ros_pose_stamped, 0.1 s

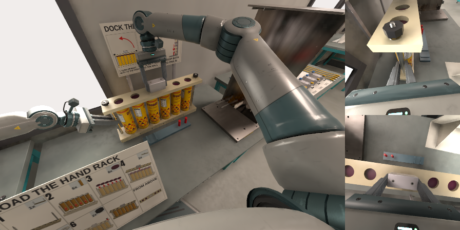R 661 -40 285, -16 -6 -98, -30 95 0, 90. L 583 204 150, 36 -66 -66, -88 -48 0, 16. Base. Camera 134 -14 624, 66 -14 -73, -21 -98 0
right_pose: {position: {x: 0.6611, y: -0.0402, z: 0.2849}, orientation: {x: 0.152, y: -0.984, z: 0.015, w: 0.086}}
right_gripper: {position: 0.0898}
left_pose: {position: {x: 0.5831, y: 0.2042, z: 0.1497}, orientation: {x: 0.783, y: -0.465, z: 0.355, w: 0.212}}
left_gripper: {position: 0.0156}
base: {forward: 0.0000, left: 0.0000, turn_left: 0.000}

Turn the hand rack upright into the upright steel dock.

right_pose: {position: {x: 0.6603, y: -0.0401, z: 0.2889}, orientation: {x: 0.153, y: -0.984, z: 0.015, w: 0.086}}
right_gripper: {position: 0.0797}
left_pose: {position: {x: 0.5834, y: 0.2045, z: 0.1542}, orientation: {x: 0.783, y: -0.464, z: 0.355, w: 0.212}}
left_gripper: {position: 0.0001}
base: {forward: 0.0001, left: 0.0000, turn_left: 0.000}
